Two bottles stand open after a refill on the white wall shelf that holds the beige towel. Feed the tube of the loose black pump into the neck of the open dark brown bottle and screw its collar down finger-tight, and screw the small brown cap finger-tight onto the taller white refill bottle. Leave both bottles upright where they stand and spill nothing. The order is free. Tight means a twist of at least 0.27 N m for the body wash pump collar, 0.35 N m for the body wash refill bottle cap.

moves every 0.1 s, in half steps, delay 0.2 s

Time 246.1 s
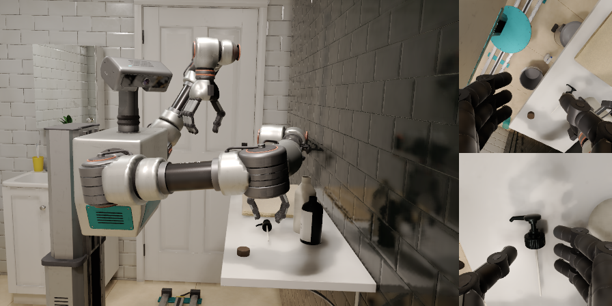C508 R532588531500600500600500492042t500469645i523529646m500529646r477529646e519538450 L481524550500600500590500544057t500538645i523464646m500464646r477464646e476472633

R500510500t500505500i500496500m500496500r500496500
Rt500505500i500496500m500496500r500496500
Ri500496500m500496500r500496500
Rt500507498i500497499
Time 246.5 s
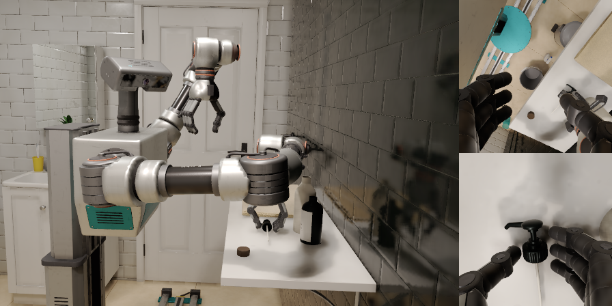C508 R531594531500600500600500492032t500474645i523524646m500524646r477524646e519541449 L481524550500600500590500544057t500538645i523464646m500464646r477464646e476472633

R500500500t500514495i500494498m500493498r500494498
Rt500518493i500492498m500491497r500493498
Rt500513495i500495499r500495498
Rt500509497m500490497r500497499
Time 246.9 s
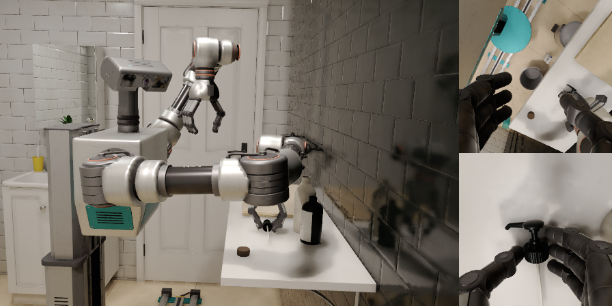C508 R531594531500600500600500492026t500479644i523519646m500523647r477520646e519541449 L481524550500600500590500544057t500538645i523464646m500464646r477464646e476472633

Rt500504499m500490498r500500501
Rt500502500i500501500m500491498r500502501
R494498500t500501500i500502501m500492498
R486496499t500500501r500503501
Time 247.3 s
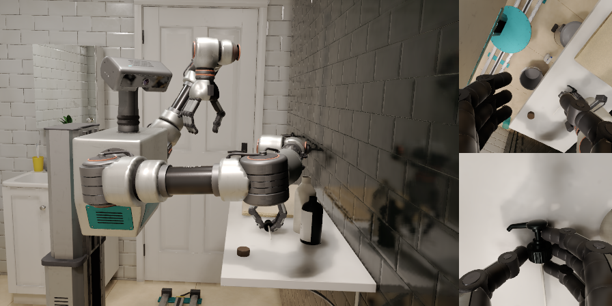C508 R531594531500600500600500492024t500483643i523516645m500525647r477515644e519541449 L481524550500600500590500544057t500538645i523464646m500464646r477464646e476472633

R472498501t500499501i500502501m500493499
R459498502t500499500i500502501m500494499r500503501
R454500503m500496499
R462502502i500502500
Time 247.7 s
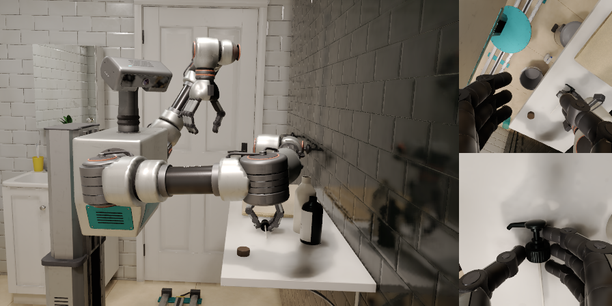C508 R528593531500600500600500492026t500480645i523517646m500524647r477518646e519540449 L481524550500600500590500544057t500538645i523464646m500464646r477464646e476472633

R477502501
R490502501t500501500i500501500m500498500
Ri500499500m500499500
R500500500t500499500i500499500m500501500
